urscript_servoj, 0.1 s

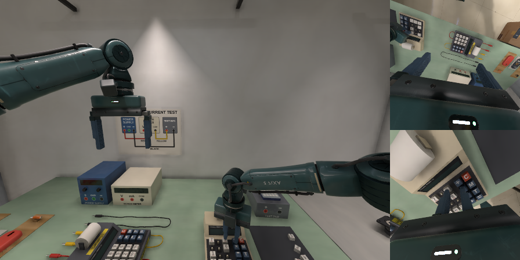R joints 107 28 -121 87 -73 69 80, 514 -147 68, 0 0 -100, -48 -88 0, 24. L joints 127 24 -93 64 117 -115 45, 485 159 407, 0 0 -100, 0 100 0, 110. Torso joints 380. Base. Camera 123 -5 513, 98 -5 -20, -5 -100 0
servoj([1.8661, 0.4810, -2.1062, 1.5108, -1.2685, 1.2056, 1.3991]) # right
rq_move(200) # right
servoj([2.2155, 0.4190, -1.6206, 1.1171, 2.0350, -2.0088, 0.7901]) # left
rq_move(0) # left
set_torso([0.380])
set_base([0.000, 0.000, 0.0000])

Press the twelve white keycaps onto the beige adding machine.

servoj([1.9146, 0.6184, -2.1806, 1.6025, -1.2838, 1.1724, 1.7023]) # right
servoj([2.2144, 0.4194, -1.6211, 1.1186, 2.0344, -2.0075, 0.7908]) # left
